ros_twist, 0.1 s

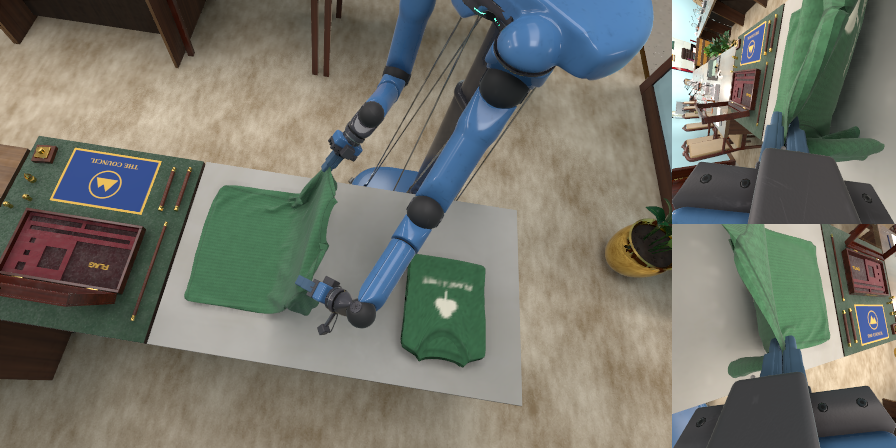R 469 78 294, 69 19 -70, 71 -39 59, 5. L 663 403 279, 49 -70 -52, -49 27 -83, 7. Base. Camera 713 684 1396, -17 -35 -92, -94 35 4

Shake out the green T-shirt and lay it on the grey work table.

right_twist: {linear: {x: -0.001, y: -0.001, z: -0.115}, angular: {x: 0.00, y: 0.00, z: 0.00}}
right_gripper: {position: 0.000}
left_twist: {linear: {x: 0.001, y: 0.000, z: -0.110}, angular: {x: 0.00, y: 0.00, z: 0.00}}
left_gripper: {position: 0.006}
cmd_vel: {linear: {x: 0.000, y: 0.000}, angular: {z: 0.00}}
